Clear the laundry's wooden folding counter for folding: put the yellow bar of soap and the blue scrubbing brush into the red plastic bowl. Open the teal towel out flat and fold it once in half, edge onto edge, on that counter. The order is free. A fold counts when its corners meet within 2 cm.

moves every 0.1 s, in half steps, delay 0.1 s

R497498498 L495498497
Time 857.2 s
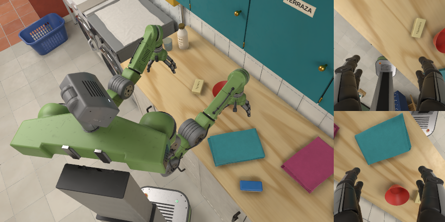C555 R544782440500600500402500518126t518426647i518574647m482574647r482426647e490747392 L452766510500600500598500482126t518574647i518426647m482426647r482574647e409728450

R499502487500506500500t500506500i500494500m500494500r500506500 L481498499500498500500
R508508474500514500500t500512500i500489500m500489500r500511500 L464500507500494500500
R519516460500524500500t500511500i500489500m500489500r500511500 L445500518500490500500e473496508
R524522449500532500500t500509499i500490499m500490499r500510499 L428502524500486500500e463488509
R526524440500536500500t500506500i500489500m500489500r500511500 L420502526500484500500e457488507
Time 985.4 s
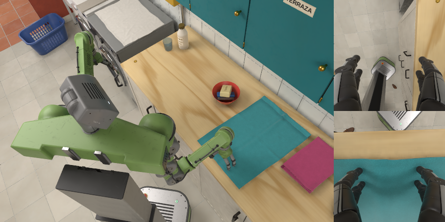C555 R528840402501600500443501582120t518432646i518568646m482568646r482432646e462799368 L359772520500600500590500545126t518574647i518426647m482426647r482574647e361734447

R512472508502496501500
R523460516500492500500
R535456523500486500500t500503500i500496500m500496500r500504500
R548454532500476500500t500508500i500490500m500491500r500509500
R557456538500470500500t500511500i500487500m500488500r500513500
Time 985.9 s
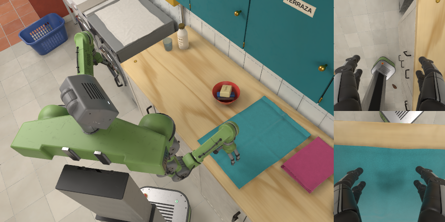C555 R534831406500600500437500578115t518434646i518565646m482566646r482435646e469797371 L359772520500600500590500545126t518574647i518426647m482426647r482574647e361734447

R558456539501466498500t500509500i500487500m500488500r500512500
R557458541502466497500t500506500i500487500m500488500r500513500
R555460539503464495500t500505500i500487500m500488500r500513500
R554462538504464493500t500506500i500487500m500488500r500512500
R552464537503466492500t500507500i500487500m500488500r500512500
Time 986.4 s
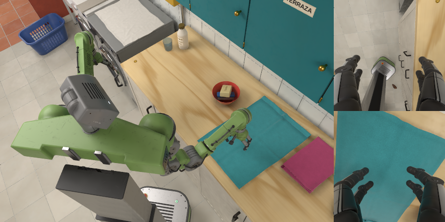C555 R549821417502600501416501554081t518447647i518545646m482547646r482455646e485788381 L359772520500600500590500545126t518574647i518426647m482426647r482574647e361734447

R552464537503466492500t500509500i500488500m500488500r500512500
R553464536504466491500t500509500i500489500m500488500r500512500
R550464536504466491500t500509500i500496500m500494500r500505500
R549466535504466491500t500511500i500496500m500495500r500505500
R549466535505466489500t500512500m500496500
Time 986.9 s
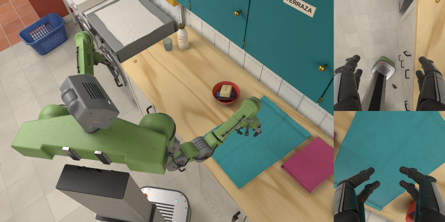C555 R564812428507600505403506525053t518461647i518531646m482532647r482469647e497781388 L359772520500600500589500545126t518574647i518426647m482426647r482574647e361734446

R547468534503466488500t500501500i500496500m500495500r500505500
R544470532504468486500t500504499i500490498m500489498r500510498
R543474529504468483500t500501500i500501500m500499500r500501500
R543476529505468482500t500506499i500498499m500497499r500503499
R542476531505468482500t500503500i500504501m500505501r500495501
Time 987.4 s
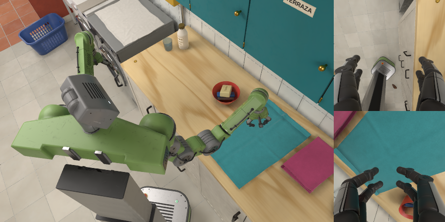C555 R577805437516598511402517494039t518470646i518525646m482524646r482476646e506776394 L359772520500600500589500545126t518574647i518426647m482426647r482574647e361734446

R542474531503470481500
R542476531502470482500t500500501
R542478531502470482500
R545480530502470479500
R545482530500470478500
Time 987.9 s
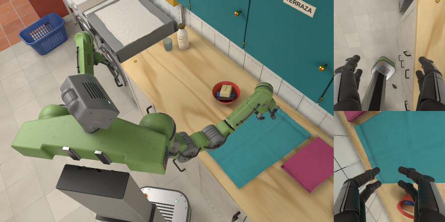C555 R589799446526595519411531468039t518472647i518528646m482528647r482472647e512771397 L359772520500600500590500545126t518574647i518426647m482426647r482574647e361734446

R540484529501472481500
R535488526501476484500
R525492517501484488500
R515494510499490490500
R505496503
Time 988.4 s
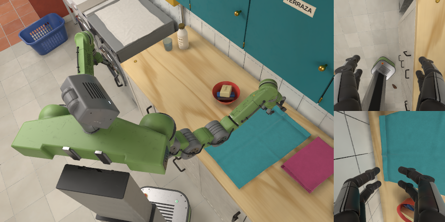C555 R600796453534591524424542450039t518472647i518528646m482528647r482472647e516767400 L359772520500600500590500545126t518574647i518426647m482426647r482574647e361734446

hold
hold
hold
hold
hold
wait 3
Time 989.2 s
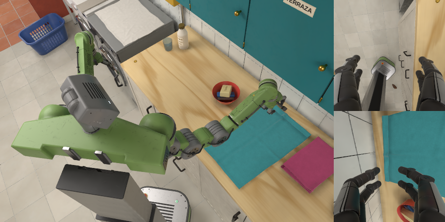C555 R600796453536590525426543449039t518472647i518528646m482528647r482472647e516767400 L359772520500600500590500545126t518574647i518426647m482426647r482574647e361734446

R497500498 L498502496
R497510498e499514502 L498512496e501514503
R497526498e499530502 L497528498e499530504
R497542498e499542502 L498542499e499542504
R498550499e497546501 L498552499e501550503
R498552499e498548499 L498554499e501554503
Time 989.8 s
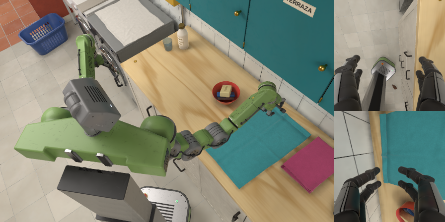C555 R600801453536590525426543449039t518472647i518528646m482528647r482472647e516772400 L359778520500600500589500545126t518574647i518426647m482426647r482574647e361740446

R497548498e500546500 L497550498e501550503
R497540498e500542500 L498540496e501544503
R497536498e502540501 L496538495e501540503
R497536498e502540501 L497538498e501540503
R498538499e502542501 L497540498e499542504
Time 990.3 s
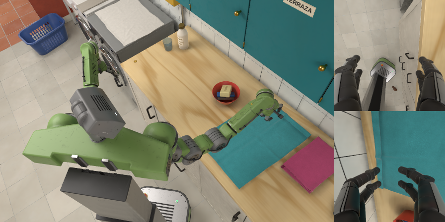C555 R600814453536590525426543449039t518472647i518528646m482528647r482472647e515785400 L359791520500600500590500545126t518574647i518426647m482426647r482574647e361753446

R498540499e502542501 L498542499e501544503
R498536499e502540501 L498538499e501540503
R497522498e503532502 L498526499e499528504
L498510496
R497498498
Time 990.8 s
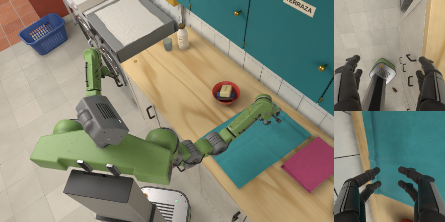C555 R600824453536590525426543449039t518472647i518528646m482528647r482472647e516795400 L359801520500600500589500545126t518574647i518426647m482426647r482574647e361763446

hold
hold
hold
R513506499502500494500t500504500i500497500m500497500r500503500
R530512498503500485500t500505500i500496500m500495500r500505500
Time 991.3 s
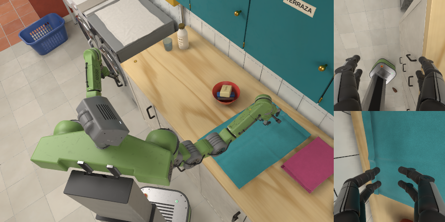C555 R600824453536590525426543449039t518472647i518528646m482528647r482472647e516796400 L359801520500600500589500545126t518574647i518426647m482426647r482574647e361763446

R544518496503502478500t500501500i500499500m500499500r500501500
R551520496504502476500t500505499i500494499m500493499r500507499
R552522498504502476500t500501500i500499500m500498500r500502500
R549522502504502476500t500503499i500497499m500496499r500504499
R542520506505502482500t500499500i500501500m500501500r500499500
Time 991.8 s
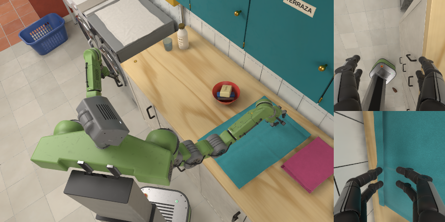C555 R610829453549583526432555451029t518477646i518523646m482523646r482477646e516798399 L359801520500600500590500545126t518574647i518426647m482426647r482574647e361763446

R533518508502502489500i500500501
R525516509i500501501
R519512511
R512508508501500498500
R505504503
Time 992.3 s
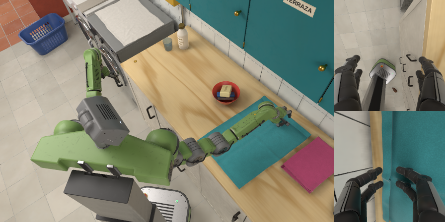C555 R621834456557578526438562452030t518477646i518523646m482523646r482477646e519795401 L359801520500600500590500545126t518574647i518426647m482426647r482574647e361763446

R500502500501500498500
hold
hold
hold
R504496498
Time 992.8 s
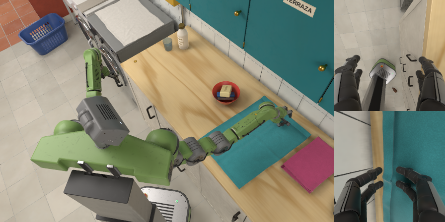C555 R622835457558577527438563453030t518477646i518523646m482523646r482477646e519794401 L359801520500600500589500545126t518574647i518426647m482426647r482574647e361763446

R511496498
R514496500
R515498503
R516498508
R515496510
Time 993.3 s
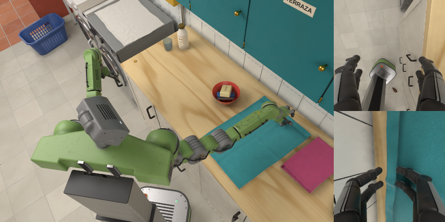C555 R626835457558577527438563452030t518477646i518523646m482523646r482477646e522790402 L359801520500600500590500545126t518574647i518426647m482426647r482574647e361763446

R509496508
R505496503
R502496501
hold
hold
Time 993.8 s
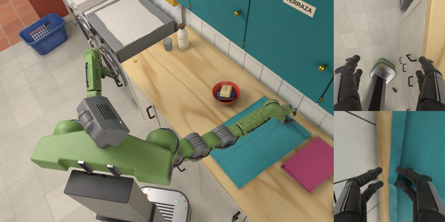C555 R629835459558577527438563453030t518477646i518523646m482523646r482477646e525785404 L359801520500600500589500545126t518574647i518426647m482426647r482574647e361763446

hold
hold
hold
R503498502
R507496507
R512492511501500498500
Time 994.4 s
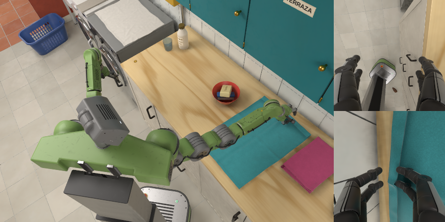C555 R630835460558577527438563453030t518477646i518523646m482523646r482477646e526784404 L359801520500600500590500545126t518574647i518426647m482426647r482574647e361763446

R513494509
R510492507501500498500
R505492503502500497500
R500494500
hold
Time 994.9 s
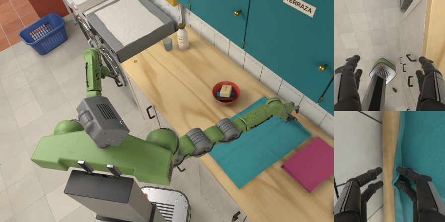C555 R633834463559576528439564453030t518477646i518523646m482523646r482477646e530774407 L359801520500600500590500545126t518574647i518426647m482426647r482574647e361763446

hold
hold
hold
hold
hold
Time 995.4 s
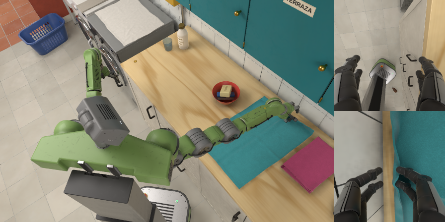C555 R633834463559576528439564453030t518477646i518523646m482523646r482477646e530774407 L359801520500600500590500545126t518574647i518426647m482426647r482574647e361763446

R495494497
hold
hold
hold
hold
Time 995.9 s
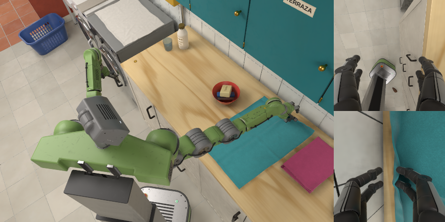C555 R633834463559576528439565453030t518477646i518523646m482523646r482477646e530774407 L359801520500600500590500545126t518574647i518426647m482426647r482574647e361763446

R488498507
R481496518
R475496527
R474496531
R473496530
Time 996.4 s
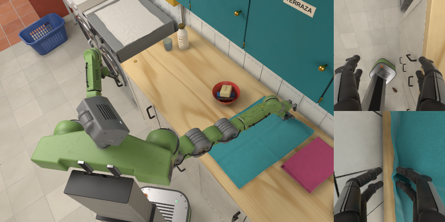C555 R630834467559576528439564453030t518477646i518523646m482523646r482477646e528776408 L359801520500600500590500545126t518574647i518426647m482426647r482574647e361763446

R472496532
R472496532
R473494530
R470496530
R471496529
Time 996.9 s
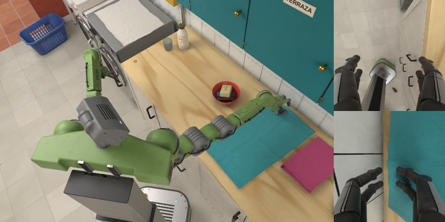C555 R624834476559576528439564453030t518477646i518523646m482523646r482477646e525776413 L359801520500600500590500545126t518574647i518426647m482426647r482574647e361763446

R472494532
R473492530
R472488527
R476482522
R478472519
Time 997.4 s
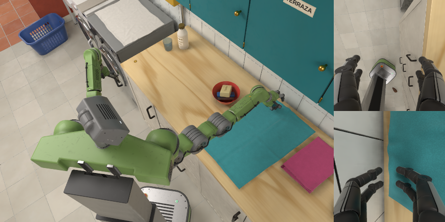C555 R617833485559576528440565453030t518477646i518523646m482523646r482477646e521776417 L359801520500600500590500545126t518574647i518426647m482426647r482574647e361763446

R482468517
R485472512
R488480507
hold
hold
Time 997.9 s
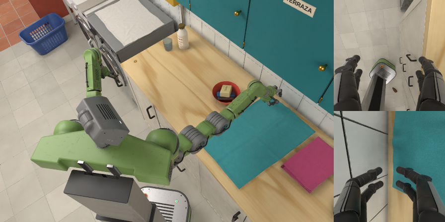C555 R614827488559576528439565453030t518477646i518523646m482523646r482477646e519776419 L359801520500600500590500545126t518574647i518426647m482426647r482574647e361763446

hold
R497492498 L497496498
R497484498e502482504 L497486498e499488504
R497470498e502468504 L497472498e499474504
R496456495e501458503 L498458496e501462506
R496446495e501452503 L498450496e501452506
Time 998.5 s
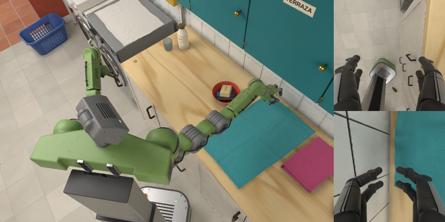C555 R614824489559576528439564453030t518477646i518523646m482523646r482477646e519774419 L359798520500600500589500545126t518574647i518426647m482426647r482574647e361760446

R496442495e501450503 L498444496e501446506
R495448497e502450504 L498450496e501452506
R495452497e502450504 L497452498e501454506
R497454498e502448504 L498456499e501456506
R497450498e502448504 L498454499e501454506
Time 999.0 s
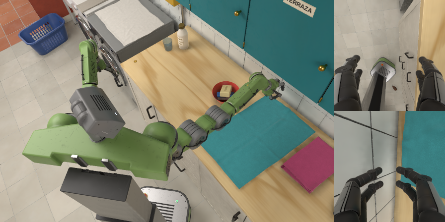C555 R614812488559576528439564453030t518477646i518523646m482523646r482477646e519762419 L359786520500600500590500545126t518574647i518426647m482426647r482574647e361747446

R495450497e501450503 L498452496e499454504
R495450497e501448503 L498452496e499454504
R495450497e502448504 L497454498e499454504
R497452498e502448504 L497456498e501456506
R497456498e502452504 L497458498e499460504
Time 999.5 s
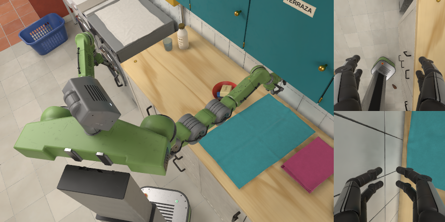C555 R614798489559576528439564453030t518477646i518523646m482523646r482477646e519750419 L359773520500600500589500545126t518574647i518426647m482426647r482574647e361735446

R498464496e502454504 L497464498e499466504
R496474495e502458504 L498476496e501476503
Re501474503 L498490496
hold
hold
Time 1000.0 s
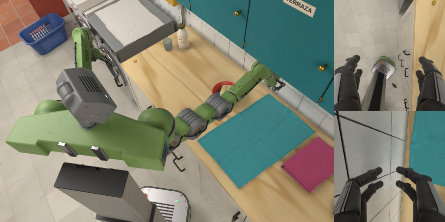C555 R614791489559576528439565453030t518477646i518523646m482523646r482477646e519740419 L359765520500600500589500545126t518574647i518426647m482426647r482574647e361727446

hold
hold
R484496480502504508500t500503500i500497500m500498500r500502500
R471498461505508518500t500502500i500497500
R458502443507510526500t500505499i500491498m500492498r500508498
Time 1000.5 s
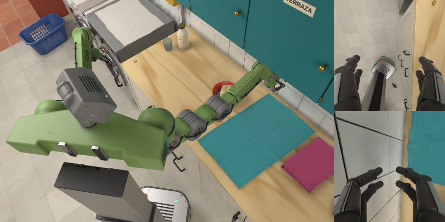C555 R613791486557578527436562455027t518479646i518522646m482522646r482478646e519742418 L359766520500600500590500545126t518574647i518426647m482426647r482574647e361727446

R452502432506514531500t500499500i500499500m500501500r500499500
R451504426505516532500t500503499i500496499m500497499r500503499
R452508424505520532500t500500501i500502501m500501501r500499501
R455512424502522530500t500502500i500497500m500497500r500503500e494530469
R460514423500524529500t500505498i500492497m500492498r500508498e497526472
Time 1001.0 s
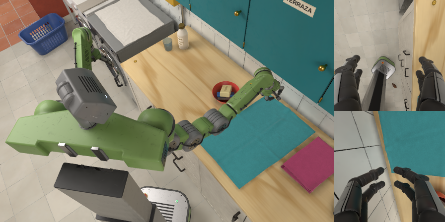C555 R600793469539589525416545469020t518481646i518518646m482519646r482481646e516754409 L359765520500600500589500545126t518574647i518426647m482426647r482574647e361727446

R464516421497526527500t500499501i500502501m500501501r500499501e499520473
R467516420495528526500t500498501i500505501e498516474
R465518419495530526500e499516476
R465518419495530526500
R465520419494530523500
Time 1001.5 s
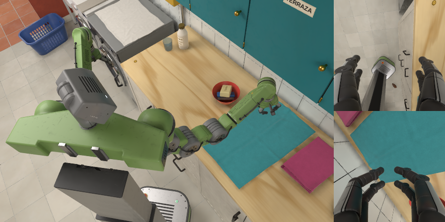C555 R591798448523596516404525491022t518481647i518519646m482519647r482481647e514762400 L359765520500600500590500545126t518574647i518426647m482426647r482574647e361727446

R464522418493532522500
R462522417492534519500
R462524417493532517500
R462524417493532517500
R462524417493534517500
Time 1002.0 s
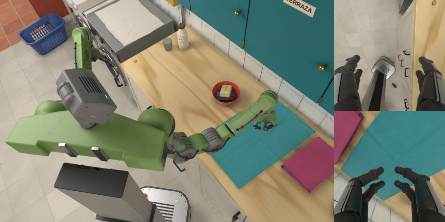C555 R581805427510599507402509518023t518481647i518520646m482519647r482481647e510768392 L359765520500600500590500545126t518574647i518426647m482426647r482574647e361727446

R460524416493536514500
R460526413492536512500
R457528413493534510500
R455528412496536507500
R455526410497536505500
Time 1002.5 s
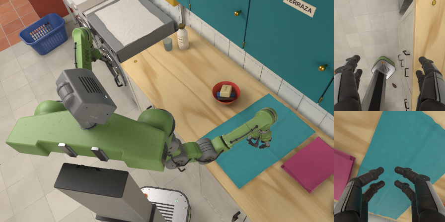C555 R571812405501600501412501548023t518481647i518520646m482519647r482481647e502774382 L359765520500600500590500545126t518574647i518426647m482426647r482574647e361727446

R454526407498536503500
R452530410499536502500
R452532413499534502500
R452532417499530502500
R453534423499524502500
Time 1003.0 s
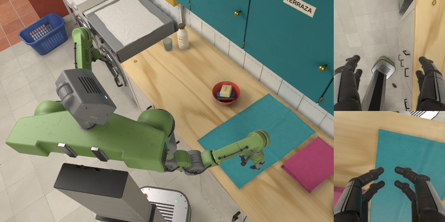C555 R559819382500600501431500573023t518481647i518520646m482519647r482481647e488781372 L359765520500600500589500545126t518574647i518426647m482426647r482574647e361727447

R455534434499518502500
R460530444497514501500
R469522460497510501500
R479514474500506500500
R492506487500504500500
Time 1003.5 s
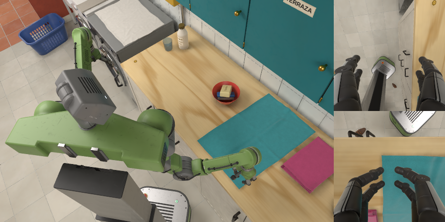C555 R549826368500600500442500582023t518481647i518520646m482519647r482481647e476786368 L359765520500600500590500545126t518574647i518426647m482426647r482574647e361727447

R496502495
hold
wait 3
R501500498
hold
R501500498
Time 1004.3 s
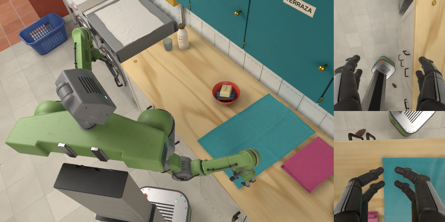C555 R548827367500600500443500582023t518481647i518520646m482519647r482481647e475787367 L359765520500600500590500545126t518574647i518426647m482426647r482574647e361727447

hold
hold
hold
R493518496
R487538494
R487548494
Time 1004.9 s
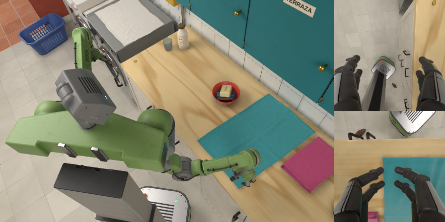C555 R548829367500600500443500582023t518481647i518520646m482519647r482481647e474787367 L359765520500600500589500545126t518574647i518426647m482426647r482574647e361727447

R490548493
R494536494
R497522498
R498510499
hold
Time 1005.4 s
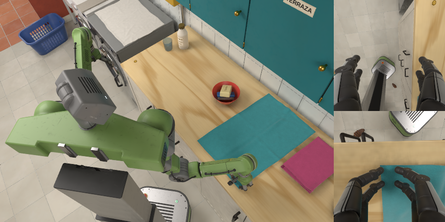C555 R546839366500600500443500582023t518481647i518520646m482519647r482481647e471789367 L359765520500600500590500545126t518574647i518426647m482426647r482574647e361727447

hold
Rt500505500i500496500m500495500r500505500
hold
Rt500505500i500496500m500495500r500505500
Rt500505500i500496500m500495500r500505500
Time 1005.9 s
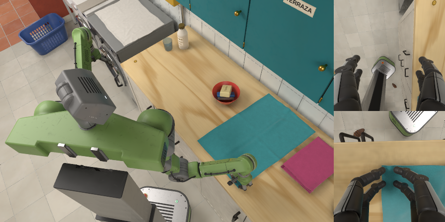C555 R546839366500600500443500582015t518485647i518516646m482516647r482485647e470790367 L359766520500600500590500545126t518574647i518426647m482426647r482574647e361727447

Rt500505500i500496500m500495500r500505500
Rt500505500i500496500m500495500r500505500
Rt500505500i500496500m500495500r500505500
Rt500505500i500496501m500495500r500505500
Rt500505500i500496500m500494500r500505500
